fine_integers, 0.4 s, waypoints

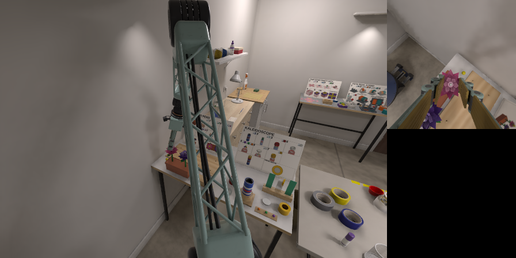R 623 -564 225, 25 8 -96, 52 -85 6, 43. Base. Camera 26 133 884, 44 -74 -51, -86 -51 0
62271,-56376,22477,-29843,-8441,-4229,4316,0,0,0

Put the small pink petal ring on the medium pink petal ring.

62261,-56344,22459,-29834,-8448,-4216,5445,-18,1,1
